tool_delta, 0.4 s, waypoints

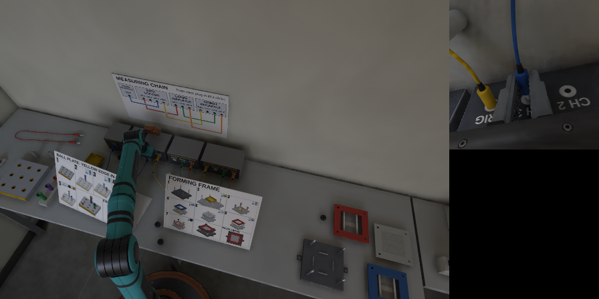R -396 1215 780, 5 98 17, -97 0 26, 14. Base. Camera 1268, 1 82 57, 100 -1 0

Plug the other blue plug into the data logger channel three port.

R498500501500500500486 B500500500
